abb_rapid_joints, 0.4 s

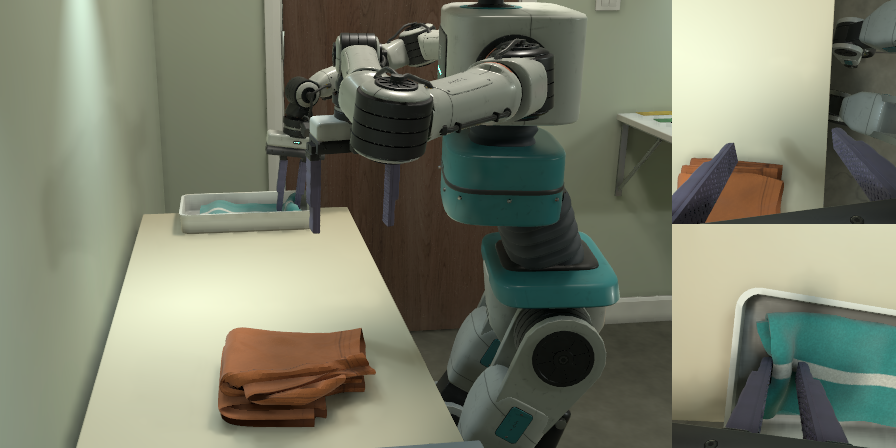R joints 76 71 -95 100 -100 66 -70, 456 -393 793, 13 3 -99, 97 20 14, 28. L joints 86 58 -78 142 -85 92 15, 286 181 942, 3 -8 -100, -93 -36 0, 109. Torso joints 344. Base. Camera 230 1459 1344, 6 -95 -30, -100 -6 0
T_ROB_R: MoveAbsJ [76.5,71.2,-95.2,100.3,-100.4,65.8,-70.0], vmax, fine, tool0;
T_ROB_R: g_MoveTo 28.0;
T_ROB_L: MoveAbsJ [86.1,58.4,-77.7,142.3,-85.1,92.5,14.9], vmax, fine, tool0;
T_ROB_L: g_MoveTo 109.5;
Set_torso [344.2];
Set_base [0.0,0.0,0.0];

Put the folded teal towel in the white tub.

T_ROB_R: MoveAbsJ [78.3,70.5,-94.1,99.8,-98.6,70.1,-70.5], vmax, fine, tool0;
T_ROB_R: g_MoveTo 46.0;
